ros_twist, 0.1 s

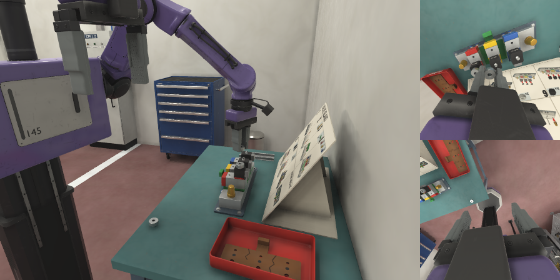R 478 -105 424, 0 0 -100, 0 -100 0, 94. L 501 344 163, 0 0 -100, 34 94 0, 25. Base. Camera 773 -366 468, -44 82 -35, 88 47 -2

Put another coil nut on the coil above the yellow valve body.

right_twist: {linear: {x: 0.000, y: 0.000, z: 0.000}, angular: {x: 0.00, y: 0.00, z: 0.00}}
right_gripper: {position: 0.094}
left_twist: {linear: {x: 0.008, y: 0.015, z: -0.053}, angular: {x: 0.00, y: 0.00, z: 0.00}}
left_gripper: {position: 0.018}
cmd_vel: {linear: {x: 0.000, y: 0.000}, angular: {z: 0.00}}
